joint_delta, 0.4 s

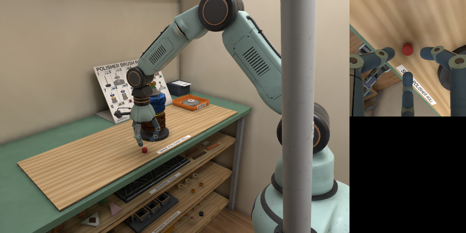R joints -12 26 97 -3 47 79, 481 109 66, 0 0 -100, 43 -90 0, 44, tips 0 -30 146, 26 15 146, -26 15 147. Torso joints 204. Base. Camera -182 671 535, 61 -68 -40, -75 -67 0

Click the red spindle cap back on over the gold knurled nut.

R502536510498454502501t500499500i501500500m500500500 B500500500
